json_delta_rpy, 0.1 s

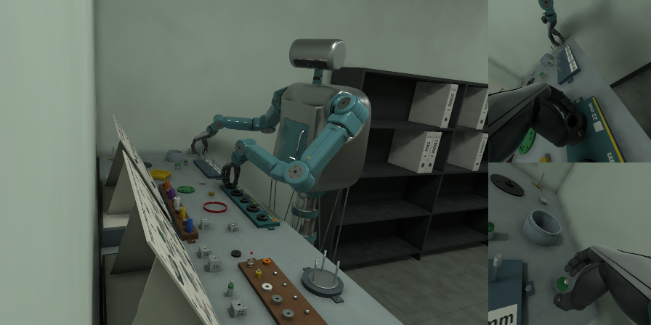R 342 -635 41, 0 1 -100, 72 -70 -1, 47, tips 15 15 124, 24 77 125, 7 78 125. L 344 -109 33, 0 0 -100, -26 96 0, 37, tips 15 -19 124, 24 -70 125, 6 -71 125. Base. Camera 869 1180 514, -40 -88 -26, -92 39 10

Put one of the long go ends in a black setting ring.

{"right": {"position": {"x": 0.1, "y": 0.1, "z": -2.1}, "grip": 0.41, "thumb": {"thumb_x": 0.2, "thumb_y": 2.4, "thumb_z": 0.0}, "index": {"index_x": 0.0, "index_y": -1.6, "index_z": 0.0}, "middle": {"middle_x": 0.0, "middle_y": -1.7, "middle_z": 0.0}}, "left": {"position": {"x": 0.2, "y": 0.1, "z": -1.9}, "grip": 0.22}}
